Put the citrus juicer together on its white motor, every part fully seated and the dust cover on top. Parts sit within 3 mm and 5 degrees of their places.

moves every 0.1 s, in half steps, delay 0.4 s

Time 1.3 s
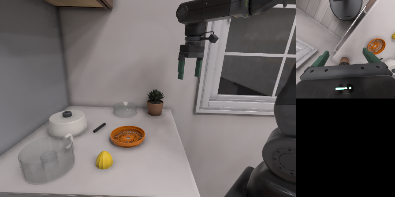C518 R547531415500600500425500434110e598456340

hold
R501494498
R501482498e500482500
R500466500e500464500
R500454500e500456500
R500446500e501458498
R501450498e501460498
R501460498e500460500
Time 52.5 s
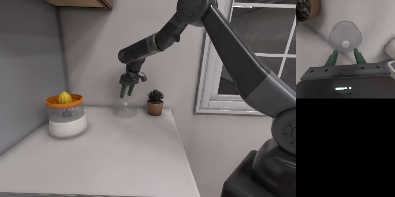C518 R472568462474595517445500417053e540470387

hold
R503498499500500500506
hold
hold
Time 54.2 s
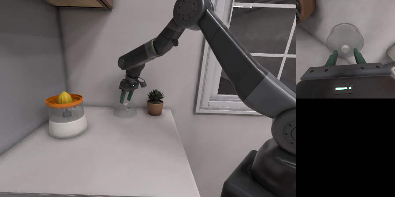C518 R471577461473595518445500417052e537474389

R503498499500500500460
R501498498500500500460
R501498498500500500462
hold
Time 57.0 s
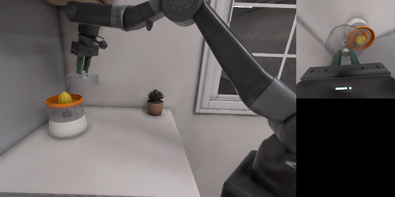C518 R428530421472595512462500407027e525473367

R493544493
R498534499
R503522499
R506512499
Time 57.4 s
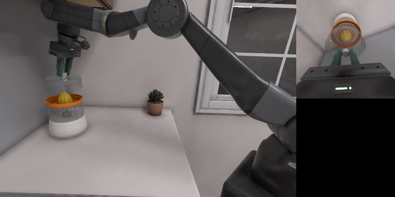C518 R415533410471595510468500405027e516482363

hold
hold
hold
hold
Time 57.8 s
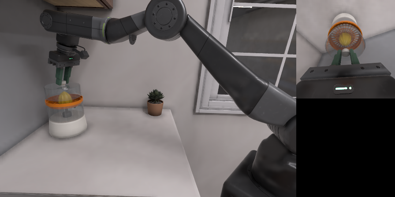C518 R414540409471595510468500405027e515484362

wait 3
R503498499
R503502499
R503504499499500502500
R503506499
R504504501
R504506498
R504506498
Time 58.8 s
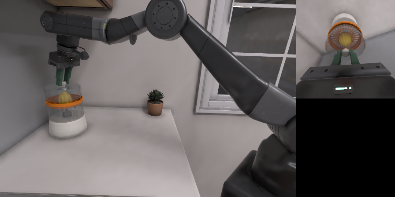C518 R414541409471595510468500405027e515483362

R504508498
R503506499
R503504499
R504504501
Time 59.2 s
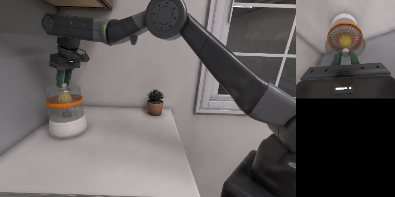C518 R414543409470595510468500405027e515483362

hold
R503498499500500500500
hold
hold
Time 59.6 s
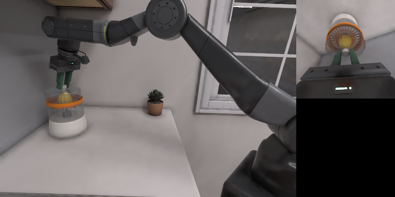C518 R414544409470595510468500405027e515483362

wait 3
R506498502
R508498503
hold
R504498501500500500525
hold
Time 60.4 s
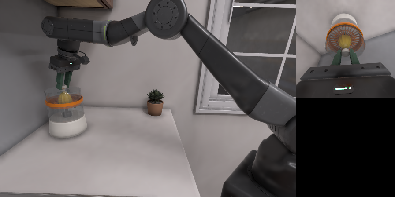C518 R414544409470595510468500405027e515483362

hold
hold
hold
hold
R504494498
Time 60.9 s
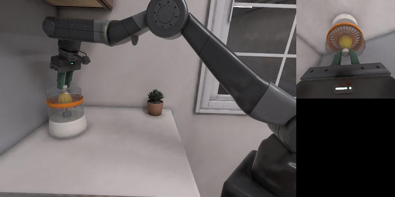C518 R414544409470595510468500405027e515483362

R507476497
R516458494
R542456485
R569464474
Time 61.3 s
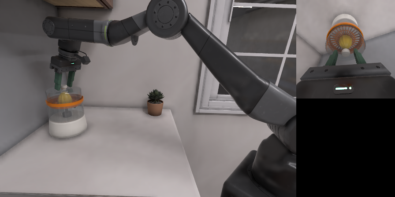C518 R415544409470595510468500405052e515483362

R578468469
R572472470
R555480477
R537486485
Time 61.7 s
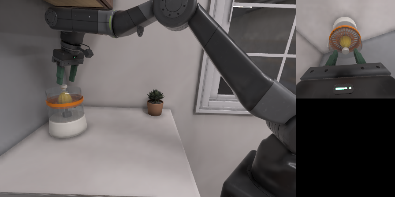C518 R420537407470595510468500405052e520477361

R521492490
R509496497
hold
hold
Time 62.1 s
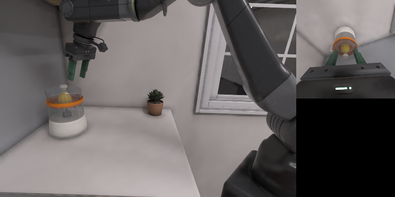C518 R434532401470595510468500405052e533462356

hold
hold
hold
hold
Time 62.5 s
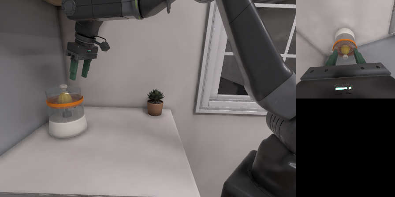C518 R435532400470595510468500405052e535460355

hold
hold
hold
hold
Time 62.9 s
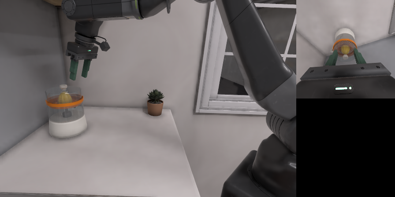C518 R435532400470595510468500405052e535460355

hold
hold
hold
hold
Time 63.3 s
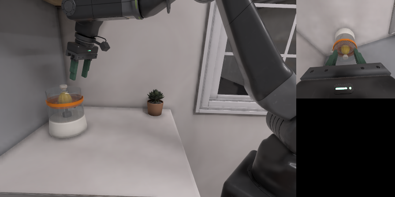C518 R435532400470595510468500405052e535460355

done
